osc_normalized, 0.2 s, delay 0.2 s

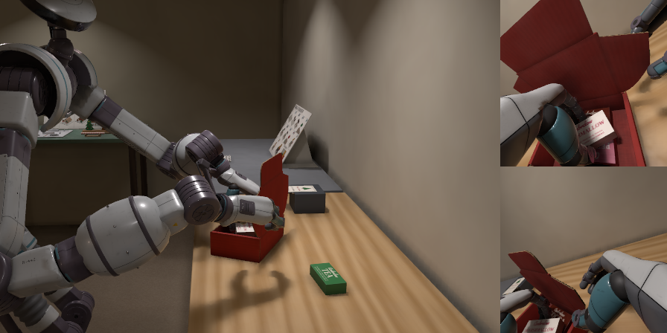R 653 -320 140, 16 80 -58, 98 -19 1, 44, tips 22 26 153, 30 90 154, 6 90 154. L 644 -154 67, 0 -3 -100, -100 2 0, 46, tips 21 -21 153, 30 -88 155, 7 -88 154. Base. Camera 498 -1501 566, 11 97 -23, 99 -12 0

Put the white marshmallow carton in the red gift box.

[0.105, -0.011, 0.003, 0.003, 0.001, 0.013, 0.26, 0.000, 0.000, 0.000, 0.000, 0.000, 0.000, 0.000, 0.000, 0.000, 0.000, 0.000, 0.000, 0.000, 0.000, 0.000, 0.47, 0.000, 0.000, 0.000, 0.000, 0.000, 0.000, 0.000, 0.000, 0.000, 0.000, 0.000, 0.000]
